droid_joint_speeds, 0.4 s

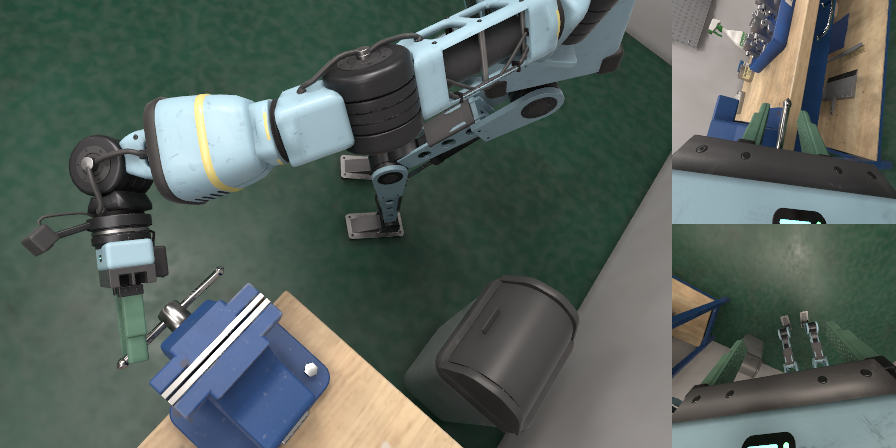R joints 133 4 -71 84 -75 111 -94, 430 37 1147, 0 0 -100, 0 -100 0, 110. L joints -63 145 48 43 53 -87 -138, 610 643 929, -11 94 -33, 29 -29 -91, 40. Torso joints 404. Camera 514 756 1558, -22 -38 -90, -98 9 20

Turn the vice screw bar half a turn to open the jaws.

[0.00, 0.00, 0.00, 0.00, 0.00, 0.00, 0.00, 0.00, -0.01, -0.01, 0.00, -0.02, 0.00, 0.02, 0.00, 0.64, 0.000]
